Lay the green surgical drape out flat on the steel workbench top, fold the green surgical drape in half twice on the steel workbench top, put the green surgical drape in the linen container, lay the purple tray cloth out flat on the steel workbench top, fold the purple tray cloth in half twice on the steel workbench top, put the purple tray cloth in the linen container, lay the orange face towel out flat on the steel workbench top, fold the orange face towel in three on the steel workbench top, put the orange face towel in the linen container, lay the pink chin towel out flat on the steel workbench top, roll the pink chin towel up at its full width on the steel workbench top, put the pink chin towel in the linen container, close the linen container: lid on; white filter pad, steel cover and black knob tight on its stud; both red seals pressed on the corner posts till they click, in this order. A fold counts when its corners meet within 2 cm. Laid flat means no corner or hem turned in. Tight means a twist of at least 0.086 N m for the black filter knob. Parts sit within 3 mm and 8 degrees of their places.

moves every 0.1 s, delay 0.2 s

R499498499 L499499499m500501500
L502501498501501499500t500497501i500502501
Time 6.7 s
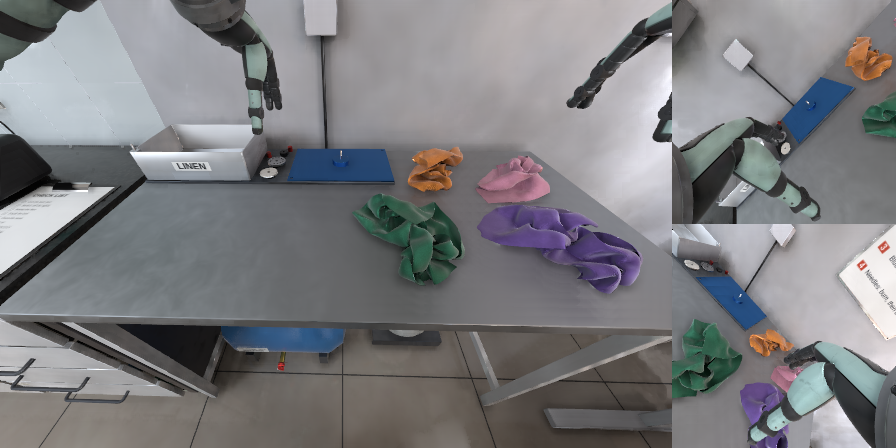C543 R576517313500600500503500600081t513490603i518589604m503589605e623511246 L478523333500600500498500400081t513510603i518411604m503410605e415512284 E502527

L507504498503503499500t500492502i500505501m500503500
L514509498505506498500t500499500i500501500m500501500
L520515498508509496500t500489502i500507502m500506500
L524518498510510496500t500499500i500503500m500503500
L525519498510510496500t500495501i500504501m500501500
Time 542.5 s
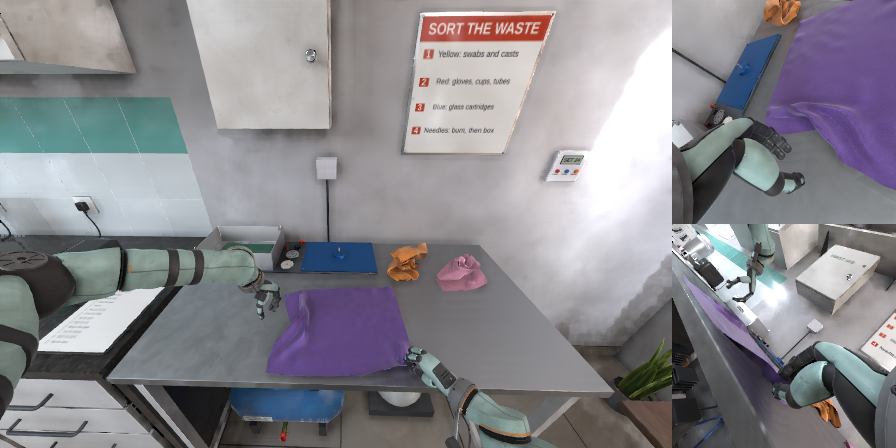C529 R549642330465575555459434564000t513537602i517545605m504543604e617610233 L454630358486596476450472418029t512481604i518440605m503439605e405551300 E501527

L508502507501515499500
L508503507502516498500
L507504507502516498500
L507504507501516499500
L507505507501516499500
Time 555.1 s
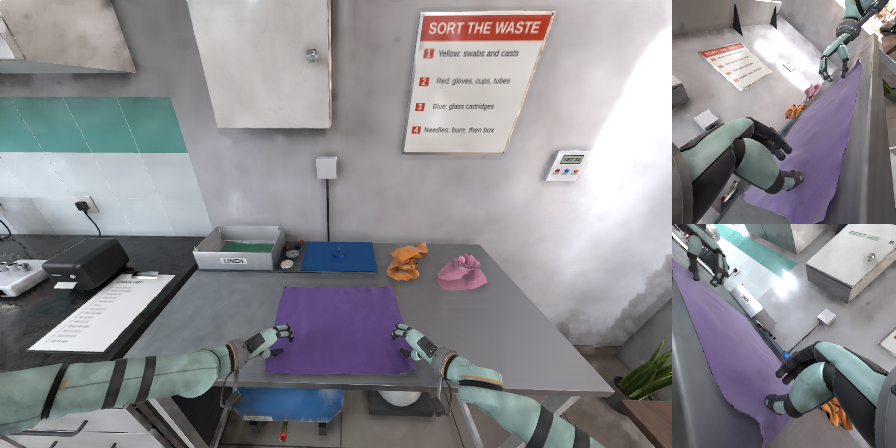C529 R545642342469583547455444569025t513521604i518558605m504559605e616607250 L467642340541583538439556444025t513479604i517441605m503441605e385579276 E501527

R500500496 L500500497
R500500494 L500499495t500506501
R499499491t500495501 L500499492
R499499489 L500500490
R500500488 L501500490
R500500488t500495500 L500500490t500506500
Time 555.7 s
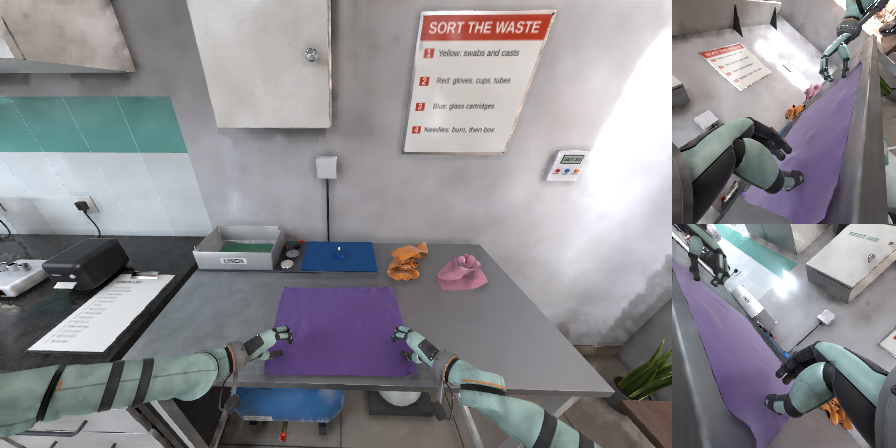C529 R545642340469583547455444569025t513521604i518558605m504559605e616608247 L467642338541583538439556444025t512479605i517441605m503441605e385578276 E501527

R500500489 L500500490
R500500489t500494500 L500500490t501507500
R500500489 L500500490t501506501
R500500489 L500499490
R500500488 L500500490
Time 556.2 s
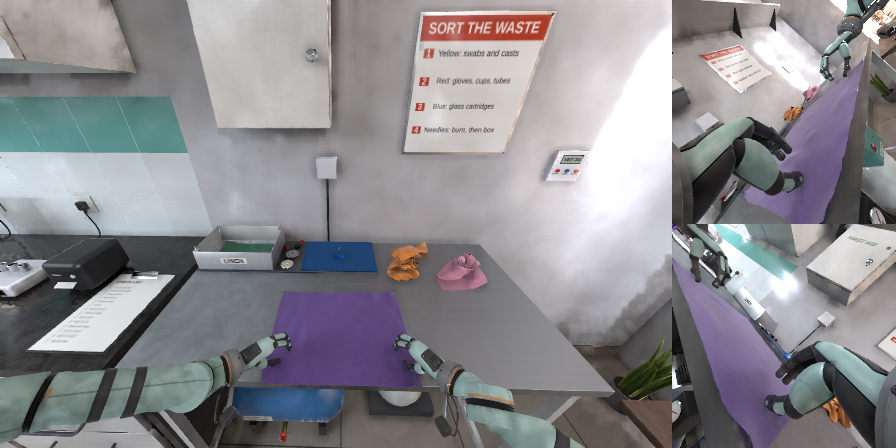C529 R545642334469583547455444569026t513521604i518558605m504559605e617609242 L467642333541583538439556444026t512480604i517441605m503441605e383577274 E501527

R500500490t501495501 L500500492
R500500493 L500500494
R500500495 L500500496
hold
Rt500495501 L501500498
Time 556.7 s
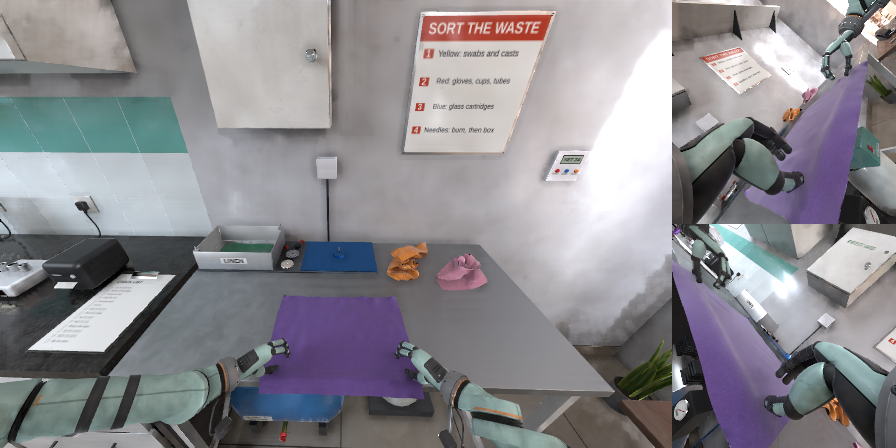C529 R545641329469582547455443569026t513520604i518558605m504559605e617609237 L467642329541583538439556444026t513480604i517441605m503441605e382577273 E501527

hold
hold
R500499499t500494501i500501500 L500499499t501506501
R500496499500499501500t500493501 L500496499501502499500
R501492499501497501500t500492501i500502500m500502500 L500492498501505498500t501508500i500498500m500498500
R501488497503494502500 L500488496502509496500t500506500
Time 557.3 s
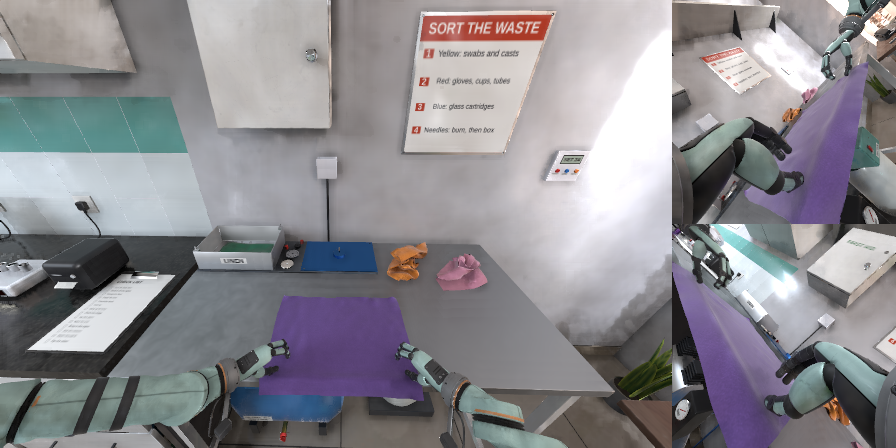C529 R545641329469583547455444569026t513520604i518558605m504559605e617609237 L467642329541583538439556444027t513481605i517441605m503441605e382577272 E501527

R501485494504492503500t500499500i500503500m500503500 L499486493503511495500t500501499i500497500m500497500
R503487486505495504500t500501499i500503500m500503500 L496488485504508495500i500497500m500497500
R506491477507498505500i500503500 L494490476505503493500i500496500m500496500
R507493469508500505500t500498499i500505500m500504500 L491492469505501492500t499501500i500495500m500496500
R508497467507500506500t500499500i500503500m500503500 L490496467505501492500
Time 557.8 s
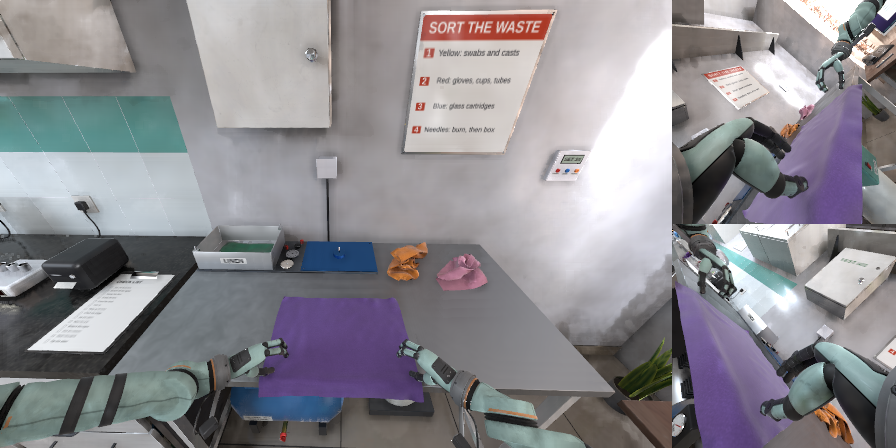C529 R546635324460577549452437561036t513514605i518562605m503562605e622604232 L466636324552577536436564456036t513486604i518438605m503437605e378574266 E501527

R505506473506496506500t500497500i500504500m500504500 L489506474504504493500t499503500i500497500m500497500
R502516481505493505500 L490517483503507494500i500498500
R502523491505493505500t500496500i500504500m500504500 L494523492504507494500t500504500i500497500m500496500
R502523498506495505500t500498500i500502500m500502500 L498524498504505493500t500502500m500498500
R500518502505498505500t500496500i500504500m500504500 L501518502503502493500t500504500i500496500m500496500
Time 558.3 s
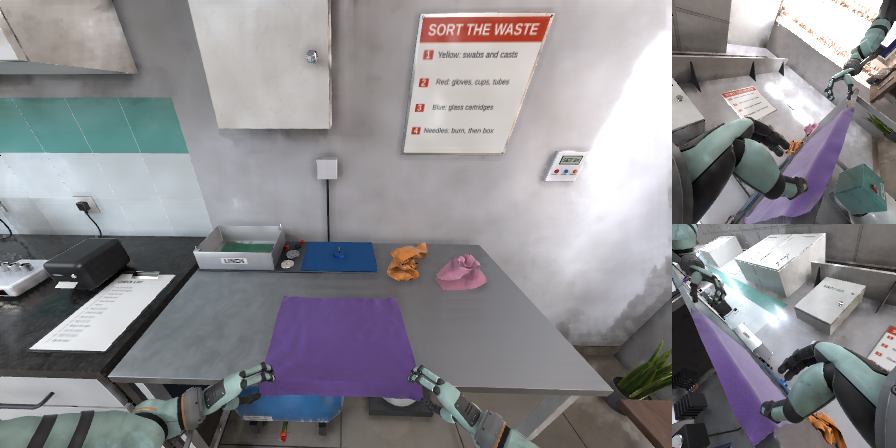C529 R548637312451568555455426551042t513512604i518567605m503567605e621605221 L461638312563567538443574465042t513488604i518433605m503433605e376575263 E501527

R499510504504500504500 L503509504503500495500
R497504507503500502500 L506503508502500498500
R496500511 L507500512
R496499514 L508499513
R497499514t500502500i500498500m500498500 L507499513t500498500i500502500m500502500
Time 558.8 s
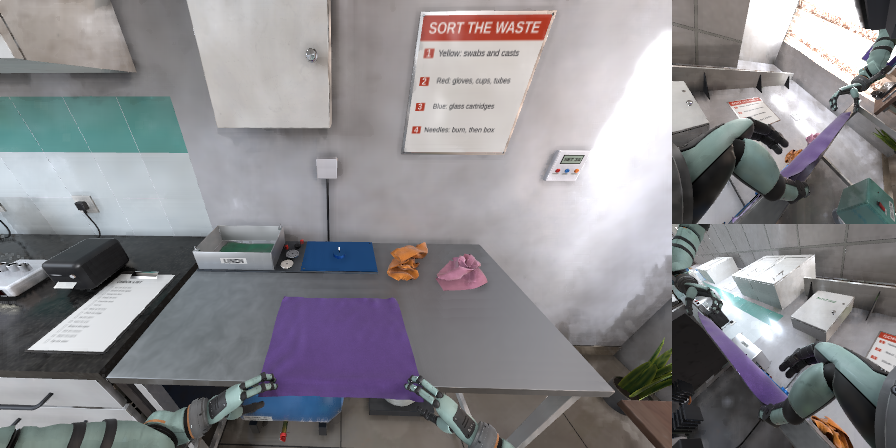C529 R548645314443558558460419542051t512508604i518571605m503571605e616611223 L463647315572558539449581472051t512493604i518429605m503429605e382585266 E501527

R498498509t500505500i500497500 L505499509t500495500i500504500m500501500
R499498504t500503500 L502498504t500497500i500503500m500502500
R501497499t500505500i500495500m500495500 L499496499t500495500i500505500m500505500
R502495496t500504500i500495500m500492500 L497495497t500495500i500505500m500508500
R503495496t500504500i500495500m500495500 L497496497i500505500m500505500
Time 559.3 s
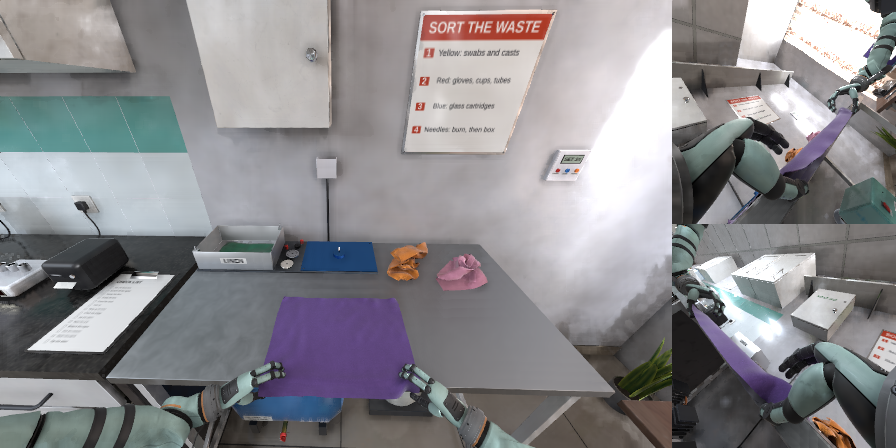C529 R546645319443558558460419542046t513511604i518569605m503570605e615612226 L465646319571558539449581472046t513489604i518432605m503430605e383586268 E501527

R503497496t500504500i500495500m500495500 L497497497t500496500i500505500m500505500
Rt500504500i500495500m500496500 Lt500496500i500504500m500504500
Rt500504500 Lt500496500i500503500m500504500
Rt500502500i500499500m500499500 L500498499t500498500i500501500m500501500
Rt500508498i500495499m500497499 Lt500492499i500505500m500502500
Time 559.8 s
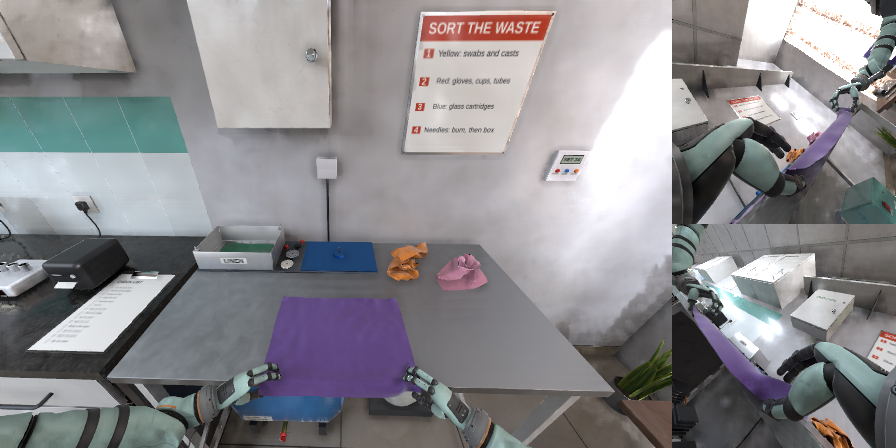C529 R547644318443559558459419542033t513516605i518562605m503562605e616611226 L464646319571558539449581472033t513484604i518438605m503438605e382585267 E501527

Rt501515497i499490498m500495499 Lt500499500i500500501m500501500
Rt501515497m500494499 Lt500493499i500504500m500503500
Rt500496501i500503501m500501501 Lt500502500i500499500m500499500
Rt499490502 Li500499500m500499500
hold
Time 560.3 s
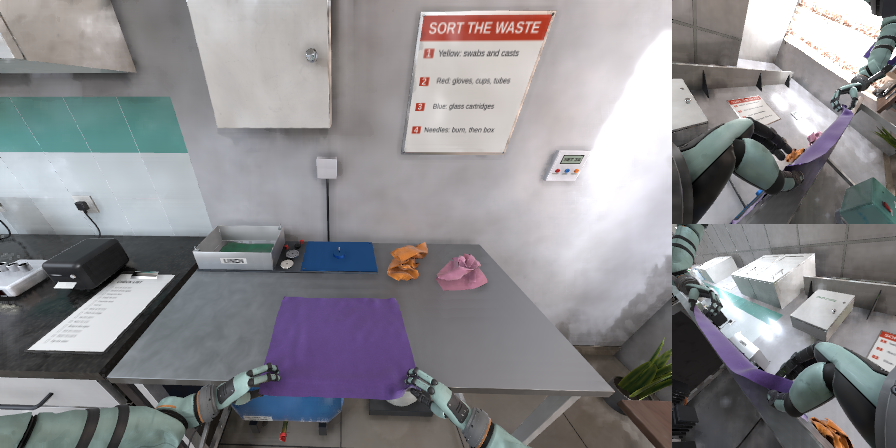C529 R547644318443559558459419542013t513529602i517552604m504556604e616611226 L464645319571558539449581472025t513479604i518441606m503441605e382585267 E501527

Rm500502500
hold
Ri500501500
hold
hold
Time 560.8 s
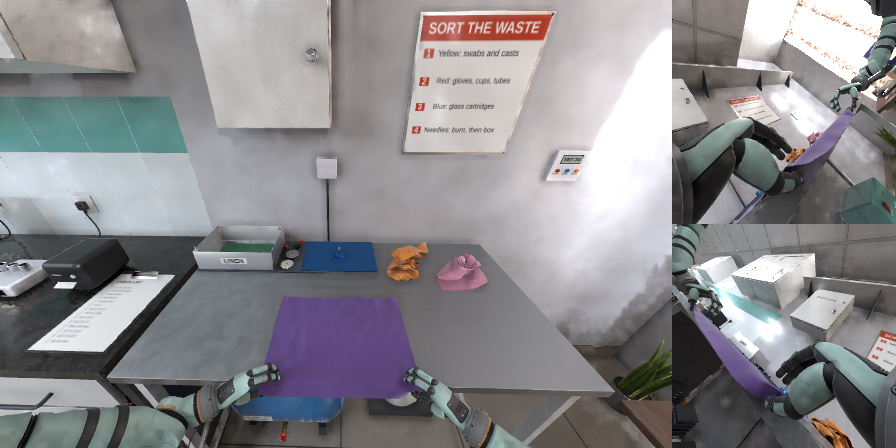C529 R547644318443559558459419542027t512519604i518559605m503559605e616611226 L464645319571558539449581472027t513480604i518441605m503440605e382585267 E501527

R500498499498500498500t500504500i500496500m500496500 L500498498500500501500t500497500i500504500m500504500
R501498499496500496500i500497500m500499500 L500498498499500502500t500498500i500503500m500501500
R501498498495500496500t500502500i500498500m500498500 L499498498498500503500t501492499i500506499m500503500
R501498497496500496500t500504500i500495500m500495500 L498499498t500497500i500504500m500504500
R502499496t500504500i500495500 L497499498499500501500t500497500i500505500m500505500
R502499497499500499500i500494500m500495500 L497500498500500501500t499499501i500504500m500505500
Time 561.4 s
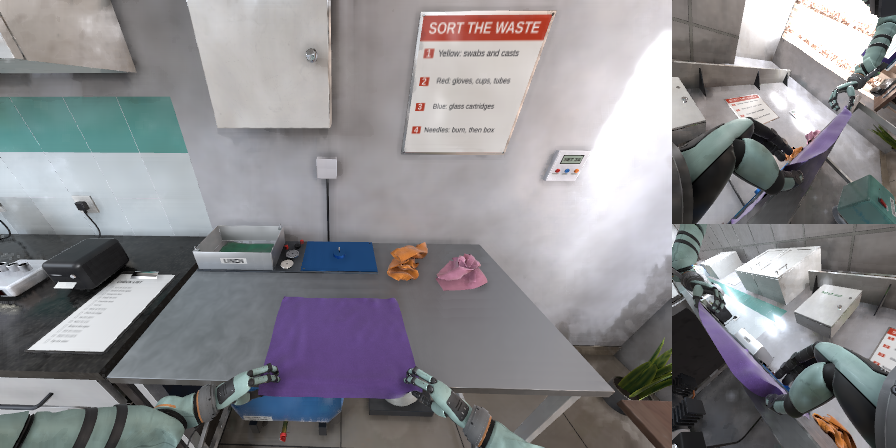C529 R548644318446564555456423546023t512522604i518557605m503558605e618609227 L463645318570561538447579470022t513478604i518444605m503442605e382584267 E501527

R501499498t500504500i500494500m500495500 L499499498t500498501i500505500m500505500
Rt500504500i500494500m500495500 Lt500497500i500505500m500505500
Rt500504500i500494500m500495500 Lt500495500i500505500m500505500
Rt500504500i500494500m500495500 Lt500495500i500506500m500505500
Rt500504500i500494499m500495500 Lt500496500i500506500m500505500
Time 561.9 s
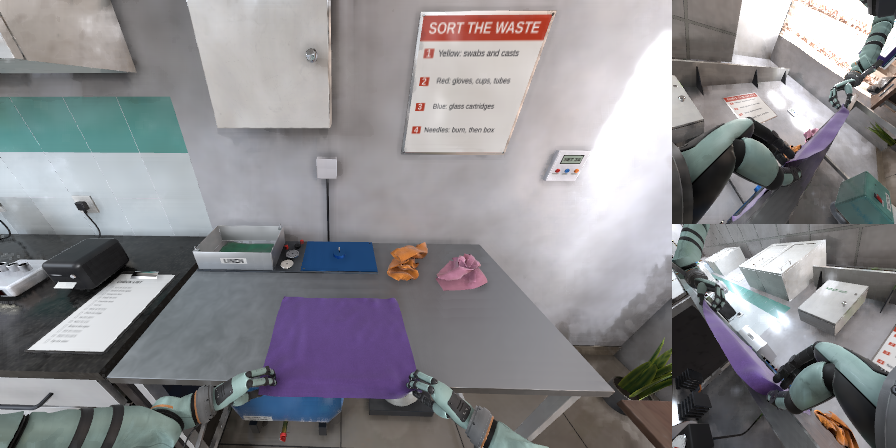C529 R548645317448566553454425548010t513527604i518549606m503550605e620607226 L462646318569562538446578470011t513474605i518451605m503450605e381583267 E501527

Rt500504500i500493499m500494500 Lt500495500i500506499m500505500
Rt500504500i500494498m500494500 Lt500495500i500506498m500505500
Rt500506500m500494500 Lt500495500m500506500
Rt500504499i499498500m500497499 Lt500493500m500506500
Rt501513496i499494498m500494497 Lt501491497i499504499m500503498
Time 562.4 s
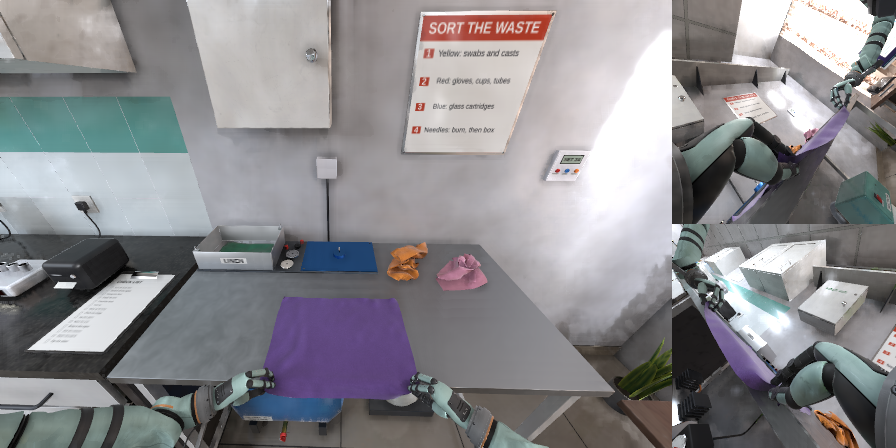C529 R548645317448566553454425548000t513530605i518542605m503544606e620607226 L462646318569562538446578470000t513469605i518457606m503456606e381583267 E501527

Rt502520492i498488495m501491495 Lt501483494i499509496m501506496
Rt502523491i498486494m501490495 Lt502476490i498515494m501509495
hold
hold
hold
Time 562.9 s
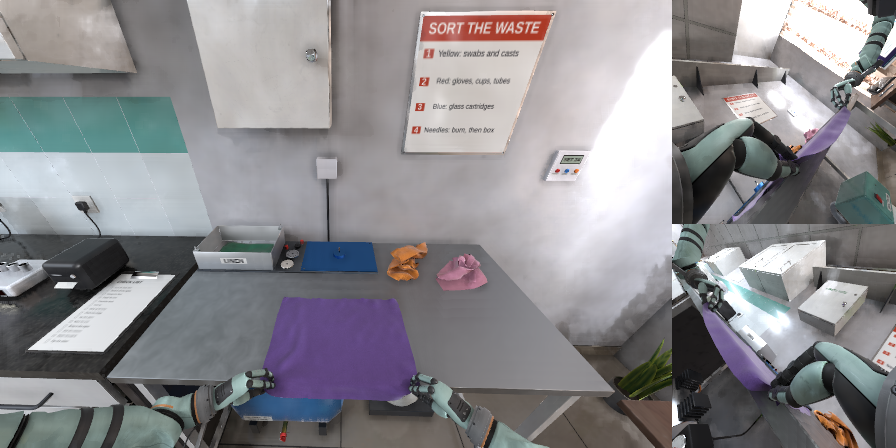C529 R548644317448566553454425548000t512530605i517540605m503543607e620607227 L462646318569562538446578470000t513468606i518458605m503458606e381583267 E501527

hold
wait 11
R500494502 L500493501499500501500
R500487504499500499500 L500487504499500502500
R500479507498500499500t502523491 L500479507498500503500
R500473510498500498500 L500473511497500505500
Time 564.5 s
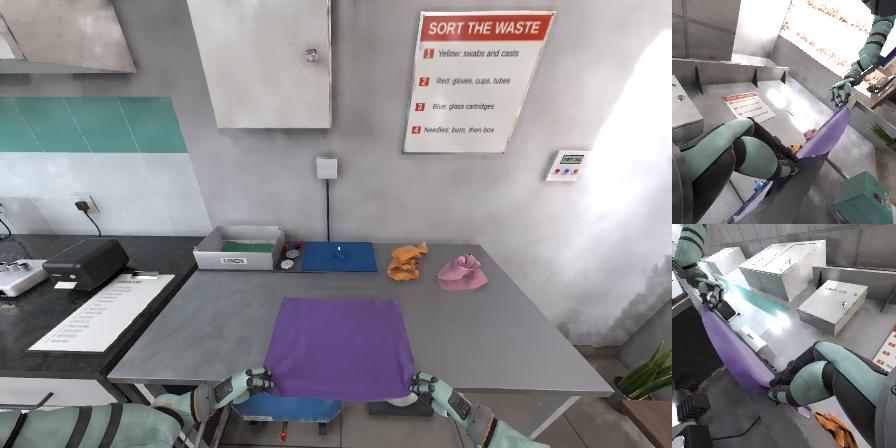C529 R548643318448567553454426548000t512531605i519539605m503539605e620607227 L462644318568563537445578469000t513468606i518459605m502461605e381582267 E501527

R500473512497500497500 L501473513497500506500
R499476513495501496500 L501476513496499508500e498475508
R498479515492502493500 L501480514494498510500
R498480516490503491500 L502483515493497512500
R499482516489503490500 L502484516492497514500
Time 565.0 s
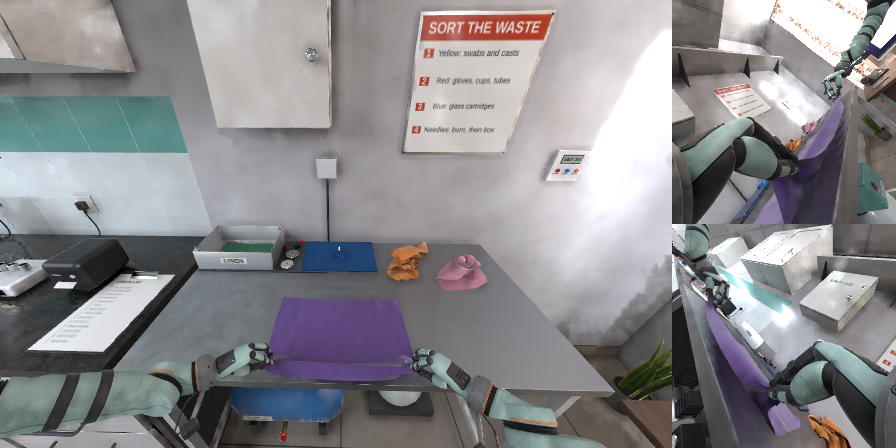C529 R548631324453574548450433554000t512531605i519539605m503539605e626599235 L462632325559573533436568464000t512468606i518459605m502461605e378570269 E501527

R500484517488503489500 L502485517492497514500
R500485518488503489500 L502486517492496514500
R500485518488503490500 L501487517491496513500
R500486518488504492500 L501487516490495511500
R501486518487505494500 L501487516490493509500
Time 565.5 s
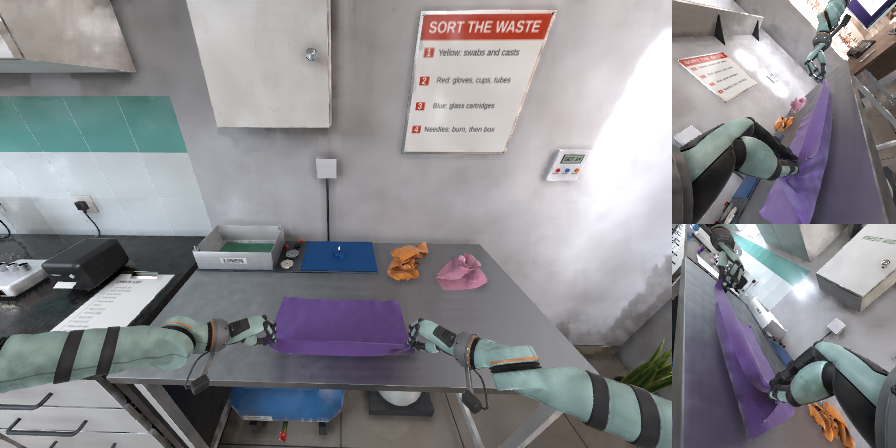C529 R548623334472590533443457570000t512532605i519540605m503539605e630580256 L463625334537590523425543450000t512467605i518459605m502461605e379560273 E501527

R501486518487505497500 L501486516489492506500
R500486518487505499500 L501486517488491504500
R500487518487505499500 L501488517488490504500e511492514
R500488517487505499500e487479522 L501489516488490504500
R500490516487505499500 L500490516488490504500
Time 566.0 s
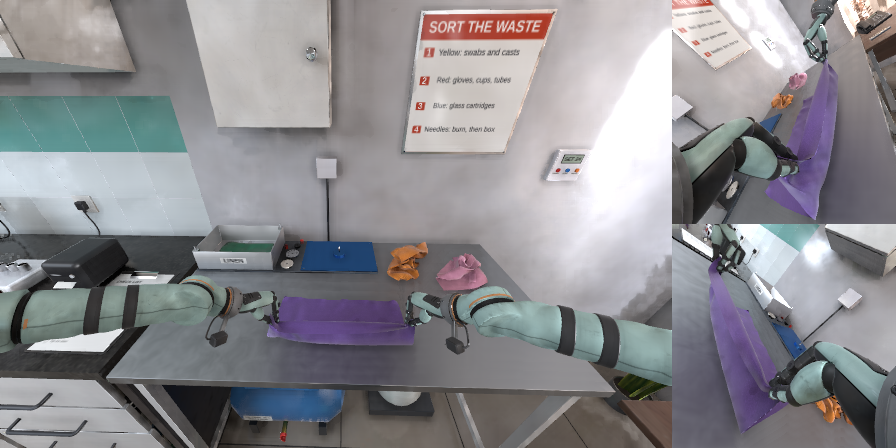C529 R549617345481598509448482584000t513532605i519540605m503539605e625562275 L463618344522597504430519431000t513467605i518458605m502461605e386552283 E501527

R500491515488505499500 L500492515488490504500
R500495513489507500500 L501496513489488502500
R500498512491509502500 L500498511491487501500
R501501511493511503500 L499500510493487499500
R501504510494512503500 L500503509494486498500
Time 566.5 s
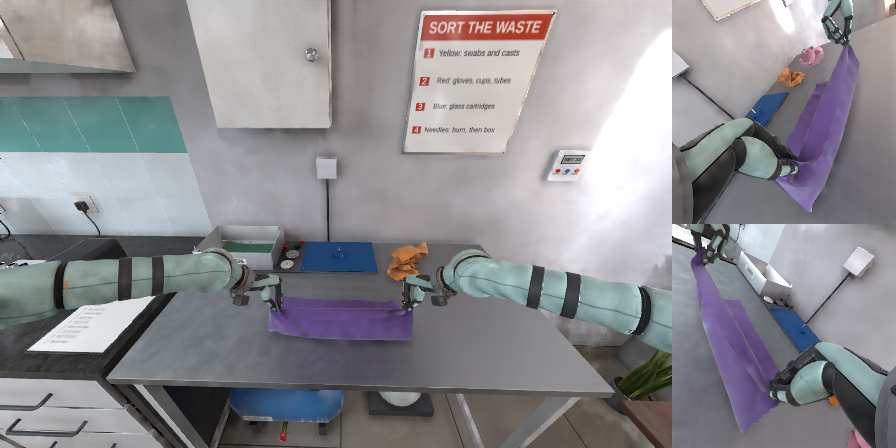C529 R549615352481598491457501590000t513532605i519540605m503539605e619557282 L463616351519598488445500417000t513467605i518458605m502461605e392549289 E501527

R501506509495513502500 L500506508494485498500
R501508508495513502500 L499508508494485498500
R501510508495513503500 L499510508494485498500
R501511508495513503500 L500511508495485498500
R501512508494513503500 L500511508495485497500
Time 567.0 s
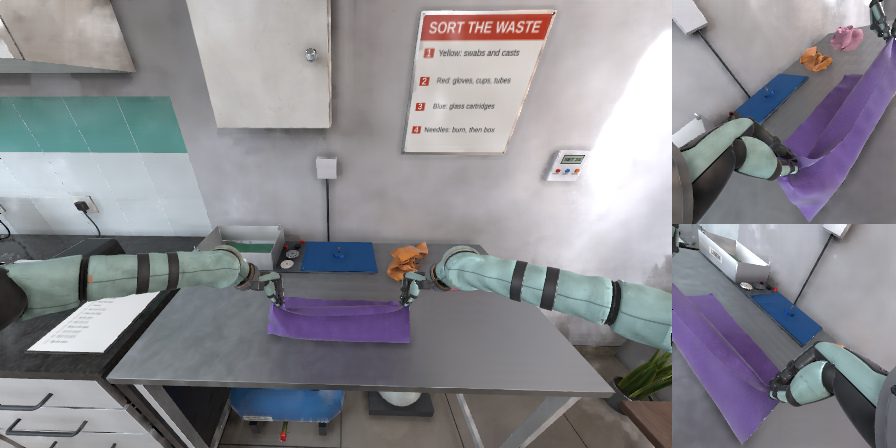C529 R549619358473595484479510597000t513532605i519540605m503539605e615558286 L463620356527595481469490405000t513467605i518458605m502461605e396549292 E501527

R500512507494513503500 L500512507494485497500
R501512508495513503500 L499512507494485498500
R501512508495513503500 L499511507495485498500
R501511508495513504500 L499510507495485497500
R501510508496514504500 L500509508496485497500
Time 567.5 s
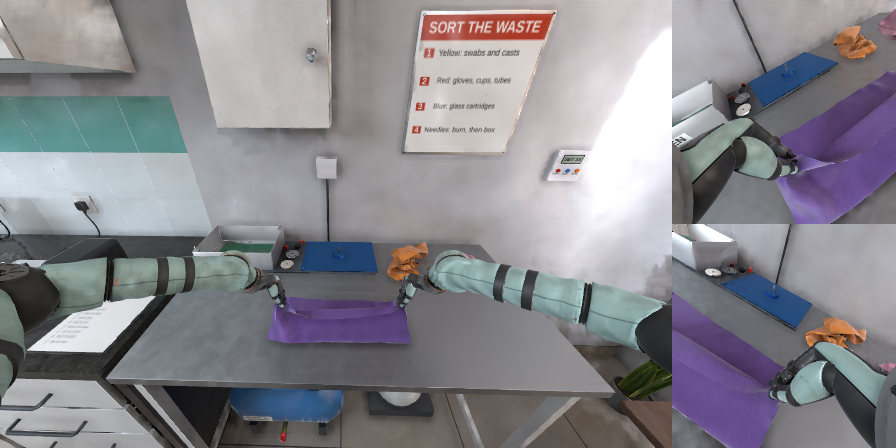C529 R550627363462591481505522597000t513532605i519540605m503539605e610563290 L463627361538590480499479402000t512467605i518458605m502461605e401553296 E501527

R501509508498514504500 L500508508497485496500
R501508508500515505500 L500508507499485495500
R501508507500516505500 L499507507500485495500
R501508508500515505500 L499508507499485495500
R501509509500515505500 L500509508499484495500
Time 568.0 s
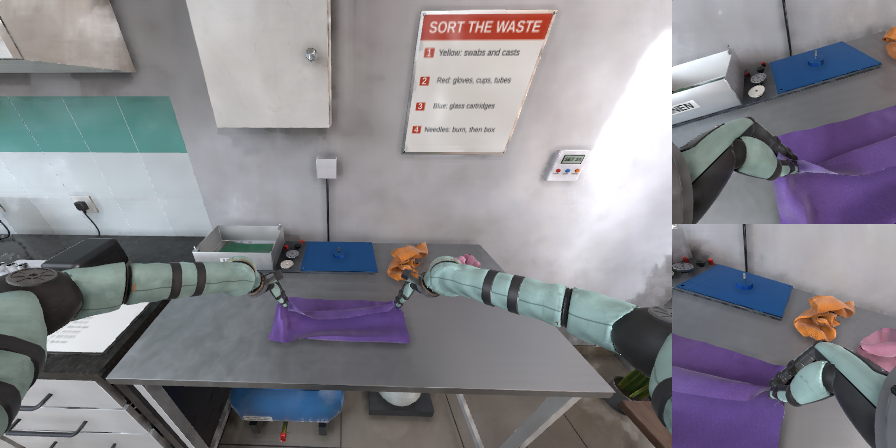C529 R550633367449586490530528591000t513532605i519540605m503539605e607567292 L463633366550586488525472407000t512467605i518458605m502461605e404557298 E501527

R501510509500516505500 L500509509500484495500
R501511510500515505500 L500510509500485495500e509510505
R500512510500513504500e488509506 L500512510499487495500e511510505
R500512509500508503500 L500510509500492497500
R500508507500503501500 L500507507
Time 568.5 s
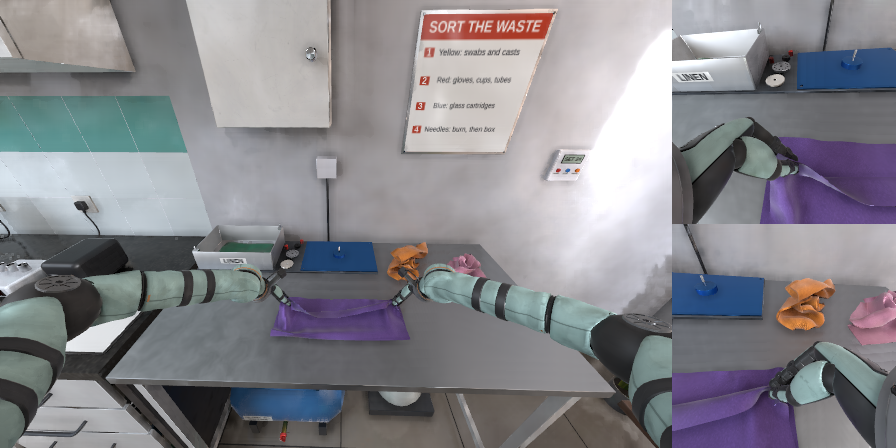C529 R550640373441580504551533580000t513532605i519540605m503539605e603572294 L464639372560580502547467418000t512467605i518458605m502461605e408562300 E501527

R501504502 L500504503
R500500499 L500500499
hold
hold
hold
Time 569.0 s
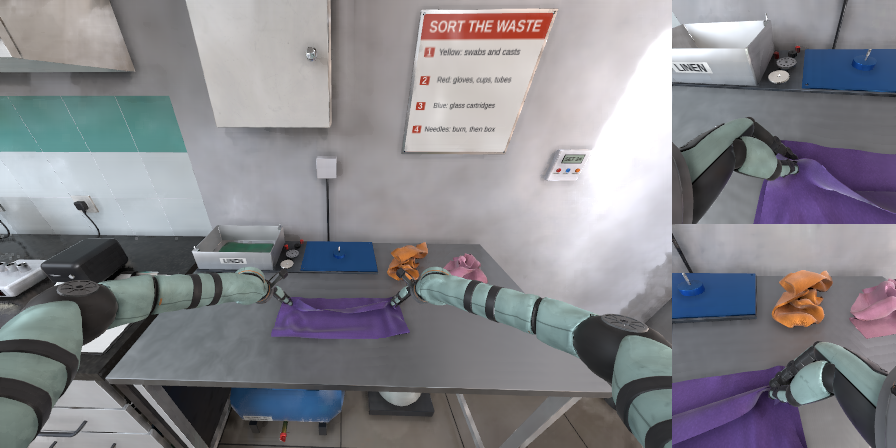C529 R550643376440580506552534578000t513532605i519540605m503539605e600573294 L464642374561579504548467419000t512467605i518458605m502461605e410564301 E501527

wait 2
L500498499
R501497498 L499497498
R502495498 L498496498
R502494498 L497495498
R502494497 L497494498
R502494497 L498494498
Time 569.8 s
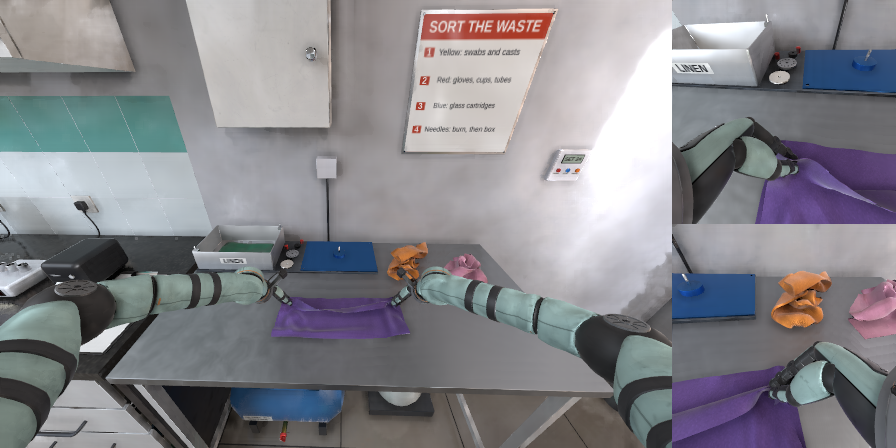C529 R551642376440580506552534578000t513532605i519540605m503539605e601573294 L463641374561579504548467419000t512467605i518458605m502461605e409564301 E501527

L499495498
R501497498 L499497498
L499498498
hold
hold
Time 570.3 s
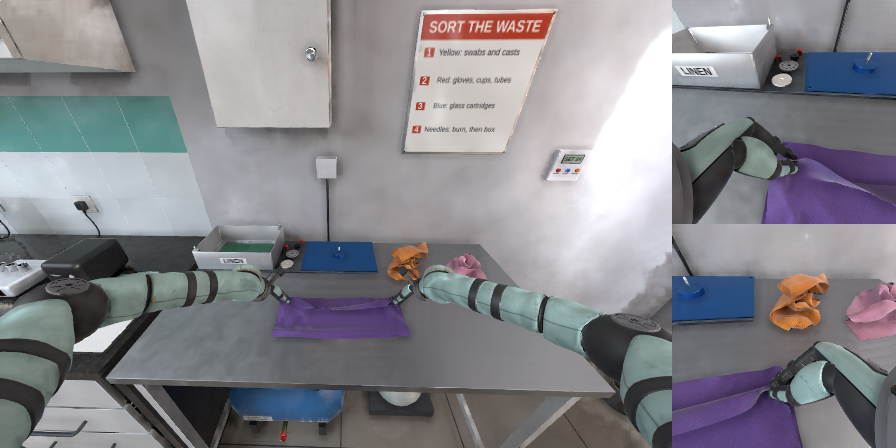C529 R552640375440580506552534578000t513532605i519540605m503539605e602572294 L462639374561579504548467419000t512467605i518458605m502461605e408563300 E501527

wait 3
R501498499 L499498499
R502498499 L498498499
R502498498 L498498498
R502499498 L498498498
hold
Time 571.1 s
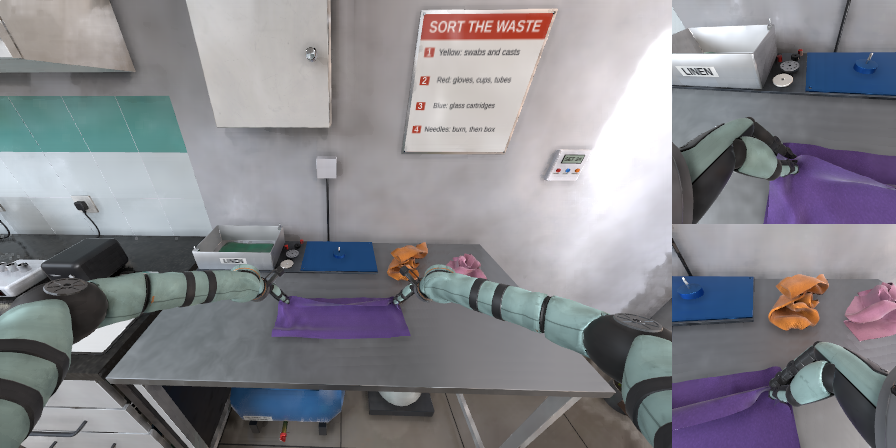C529 R552640375440580506552534578000t513532605i519540605m503539605e602572294 L462639374561579504548467419000t512467605i518458605m502461605e408562300 E501527

R500498499
hold
hold
R500500499 L500500499
R500501499 L501502500
R500503500 L501503501
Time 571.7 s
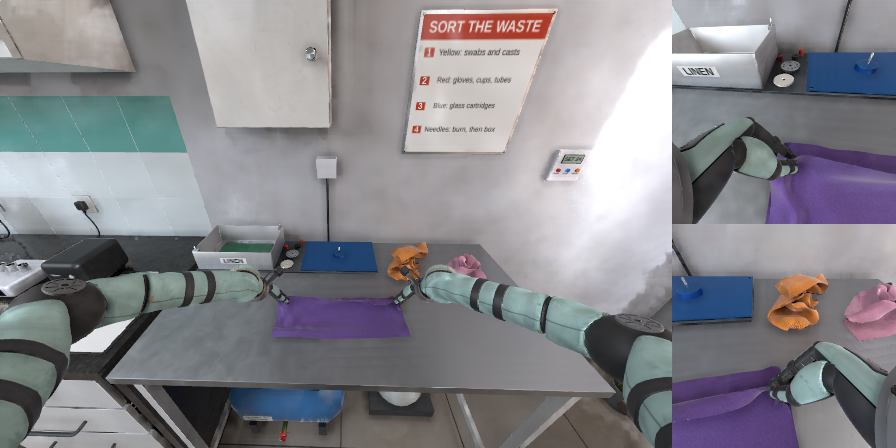C529 R553640375440580506552534578000t513532605i519540605m503539605e603572293 L461639374561579504548467419000t512467605i518458605m502461605e407562300 E501527

R500504501 L502503501
R499503501 L502503501
R499501500 L501502501
hold
hold
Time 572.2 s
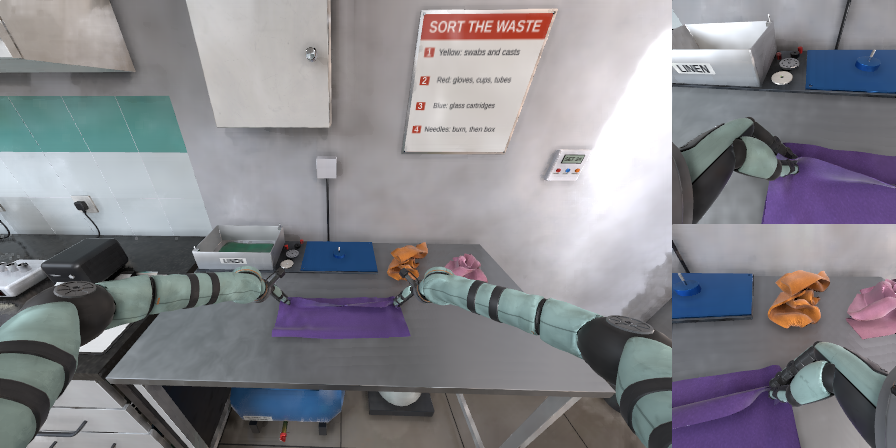C529 R552643376440580506552534578000t513532605i519540605m503539605e601573294 L462642375561579504548467419000t512467605i518458605m502461605e409564300 E501527

L500498498
hold
R500499499
hold
R499498498 L501499498
R498497496t502515494i498493497m501498498 L502498496t502485494i499508496m502502498
R497497494t501508497i498499499m501502499 L503497494t501492498i499503499m501499499
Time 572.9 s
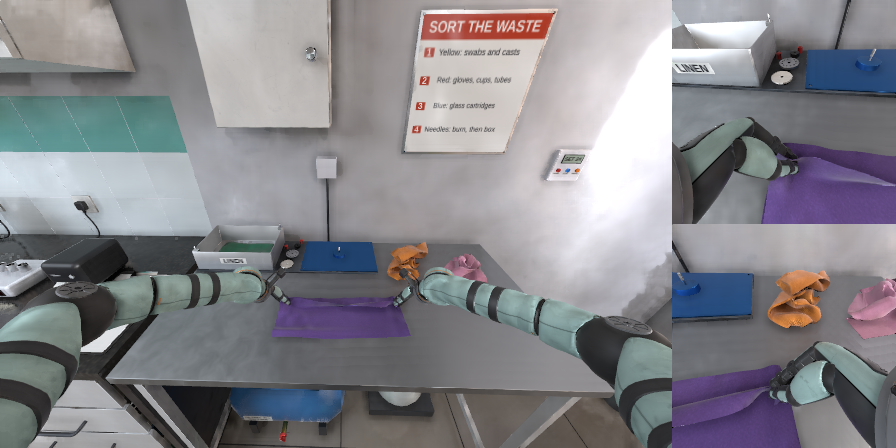C529 R552643376440580506552534578000t513532605i519540605m503539605e601574294 L462642375561579504548467419000t512467605i518458605m502461605e409565301 E501527

R496496492t500498499i500509501m500511501 L503496492t500503499i500491501m500491500
R497496491t501503499i499505500m500505500 L502496492t500499499i499498499m501496499
R500497494t502498499i499508499m500510500 L500497495t500506499i499493499m501490500
R503497498t501500500i499509499m500502500 L497497498t500501500i500496500m501498500
R506497501t501494500i499515498m500507500 L493498501t500507500i500493499m500494500
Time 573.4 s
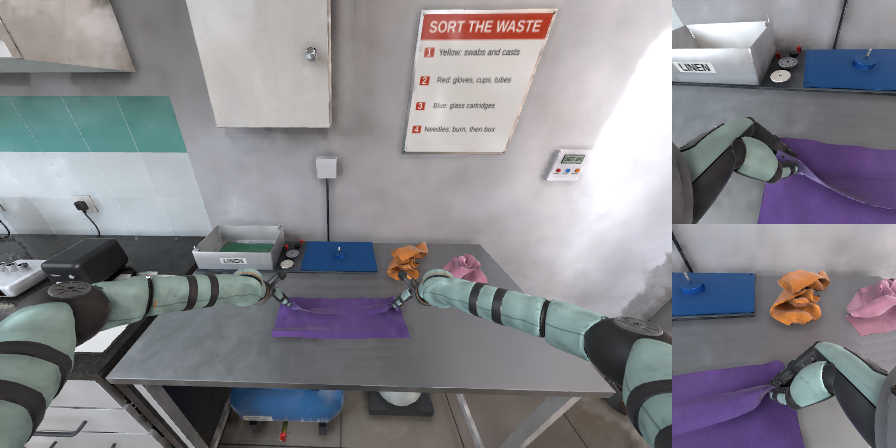C529 R551642373440580506553533578001t512532604i518544606m503547605e603573293 L463641373561579504548467419001t513467604i518454606m503454605e408564300 E501527

R510497502t500497500i500506500m500501500 L489498502t500503500i500498500m500498500
R512497501t500493500i501506501m500507500 L487497501t500508500i500493499m500492500
R513496499t500496500i501501501m500504500 L486495500t500503500i500498500m500498500
R513495498t500493500i501504500m500507500 L486495500t500507500i500494500m500493500
R514494498i500503500 L485494500i500496500m500496500
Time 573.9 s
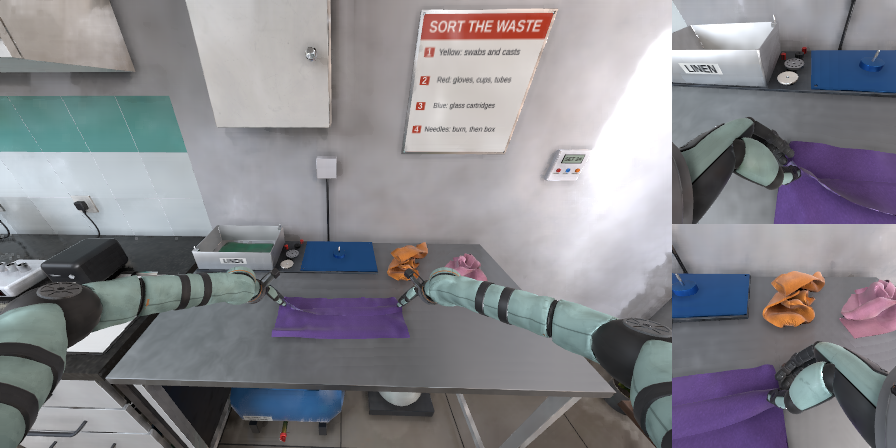C529 R556641374440580506552534578016t513526604i517555605m503553605e604572292 L458640373561579504548467419015t513474604i518447605m504447605e406563299 E501527

R515492498 L486492498
R514490497 L487489496
R514485493 L487485493
R513482490 L488482491e489485494
R510484490e510487494 L491483491
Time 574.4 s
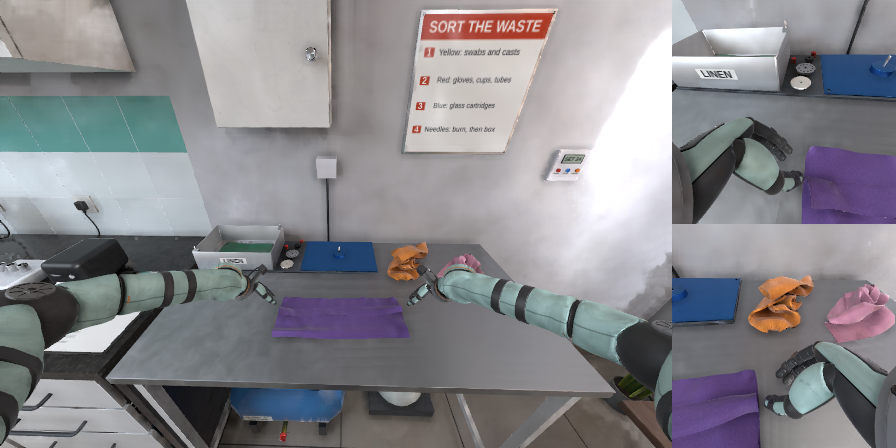C529 R565637372440580506552534578025t513520604i518558605m503559605e611569288 L449636372561579504548467419025t512480604i518442605m504442605e400560295 E501527

R506488493 L494488493
R503492497 L497493496499500500500
hold
hold
hold
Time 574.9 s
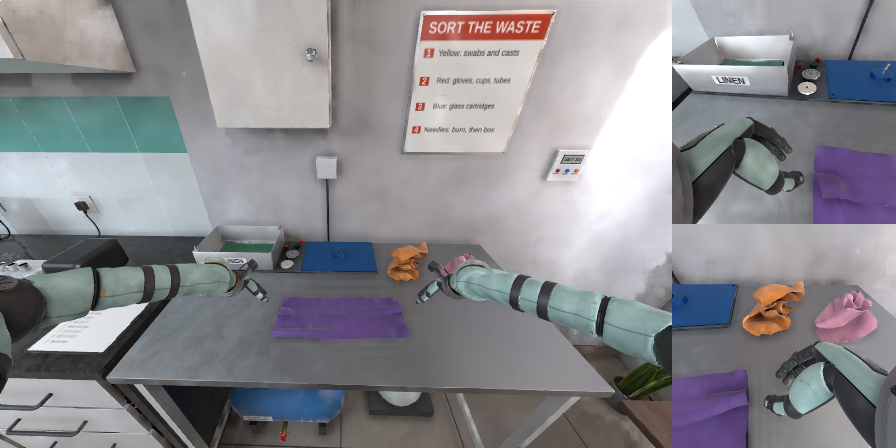C529 R568632370440580506552534578026t513520604i518558605m503559605e614565286 L446631370561579504549467419025t512480604i518442605m504442605e397555294 E501527

hold
hold
L501497496502502502500t500501500i500499500m500499500
L501497494503504504500t500503500i500497500m500497500
L503496492505507506500t500504500i500496500m500496500
L504495490507509508500t500503500i500498500m500497500
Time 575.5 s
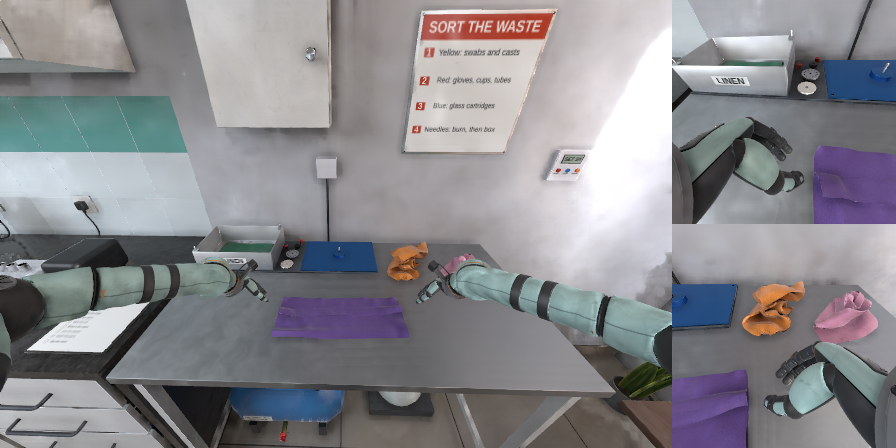C529 R568632370440580506552534578026t513520604i518558605m503559605e614565286 L446630370560580504548468418025t512480604i518442605m504442605e396554293 E501527

L505495489508510508500t500504500i500496500m500496500
L505496490508511509500i500498500m500498500
L505496491508510509500t500505500i500495500m500495500
L505496492508510509500t500502500i500498500m500498500
L506497493508511509500t500505500i500495500m500495500
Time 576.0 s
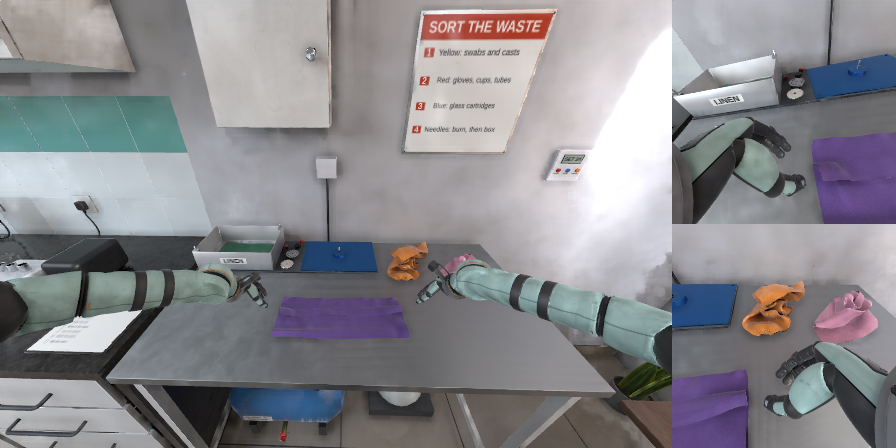C529 R568632370440580506552534578026t513520604i518558605m503559605e614565286 L448629365546589506535488407036t512485604i518436605m504436605e393554291 E501527

L507498494507511509500t500502500i500498500m500498500
L507498494507510509500t501506500i500494500m500495500
L507498495508510509500t501502500i500498500m500498500
L507498496508510508500t500506500i500494500m500494500
L507498496508510508500t500502500i500498500m500498500
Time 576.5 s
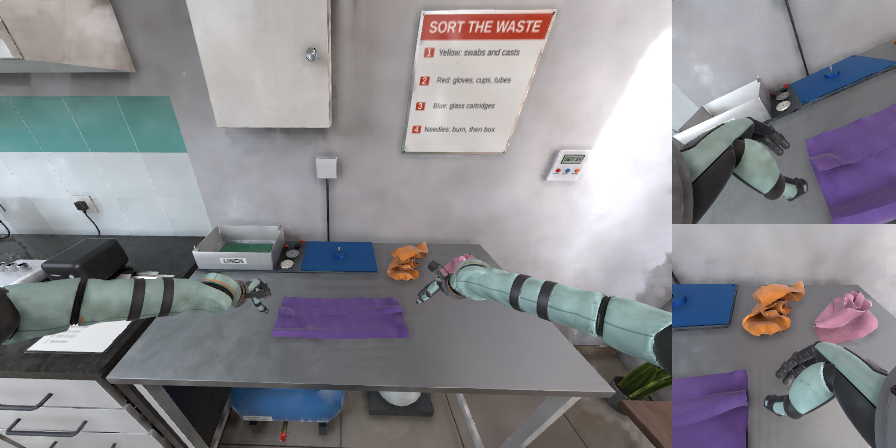C529 R568632370440580506552534578026t513520604i518558605m503559605e614565286 L451628363533594510518504402045t512489604i518432605m503432605e393555290 E501527

L508498497509510508500t500506500i500494500m500494500
L508500498510510507500t500502500i500498500m500498500
L509501499511509506500t500505500i500495500m500495500
L510502501512509504500t500502500i500498500m500498500
L512505502512509503500t500505500i500496500m500496500
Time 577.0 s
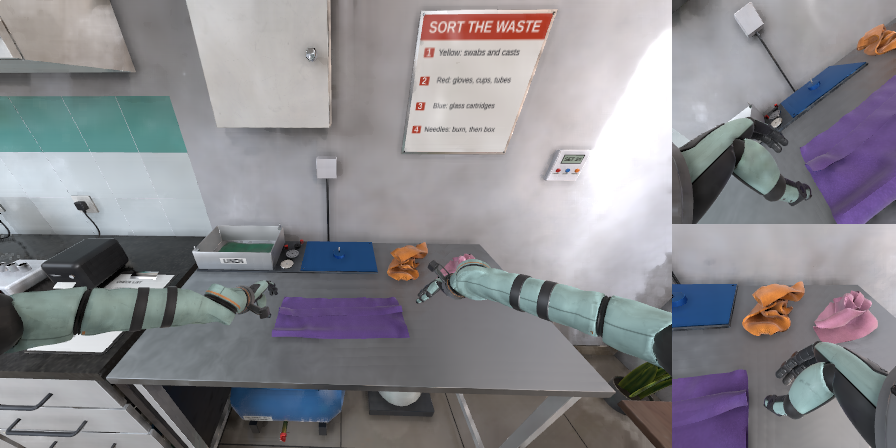C529 R568632370440580506552534578026t513520604i518558605m503559605e614565286 L455629362521595521497522403057t513495604i518425605m503425605e393558290 E501527

L512506503513509504500t500503500i500498500m500498500e505519501
L510507503513509504500t500504500i500496500m500496500
L509507503512509503500i500498500
L506508502510507502500t500503500i500497500m500497500
L503509501508505502500
